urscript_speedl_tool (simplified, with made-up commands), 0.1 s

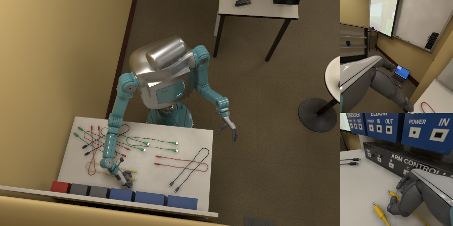R -332 1766 245, 55 83 10, 19 0 -98, 13, tips 17 27 106, 17 67 107, 6 43 74. L 279 1589 477, -37 58 -73, -89 0 45, 96, tips 15 12 123, 21 -106 124, 4 -106 125. Base. Camera 1781, -4 92 38, 100 4 0

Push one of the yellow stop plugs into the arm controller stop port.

right: speedl(in_tool([-0.026, -0.007, 0.043, 0.00, 0.00, 0.00]), a=5)
right: rq_move(218)
right: set_thumb([0.000, 0.000, 0.000])
right: set_index([0.000, 0.000, 0.000])
right: set_middle([0.000, 0.000, 0.000])
left: speedl(in_tool([0.000, 0.000, 0.000, 0.00, 0.00, 0.00]), a=5)
left: rq_move(0)
left: set_thumb([0.000, 0.000, 0.000])
left: set_index([0.000, 0.000, 0.000])
left: set_middle([0.000, 0.000, 0.000])
set_base([0.000, 0.000, 0.00])
